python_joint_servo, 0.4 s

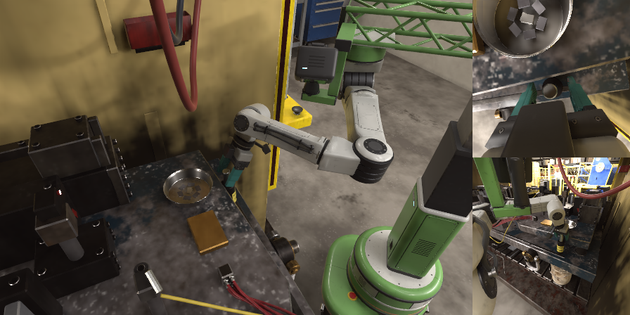R joints -107 86 85 116 -67 -80 -54, 651 366 151, 32 32 -89, 71 -71 0, 64. Torso joints 543. Camera 348 1029 859, 28 -70 -65, -93 -36 -1
arm.servo_j([-1.872, 1.502, 1.482, 2.021, -1.170, -1.397, -0.941])
arm.gripper.move(0.064)
torso.move(0.543)

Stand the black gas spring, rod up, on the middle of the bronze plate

arm.servo_j([-1.871, 1.501, 1.482, 2.020, -1.170, -1.397, -0.941])
arm.gripper.move(0.016)
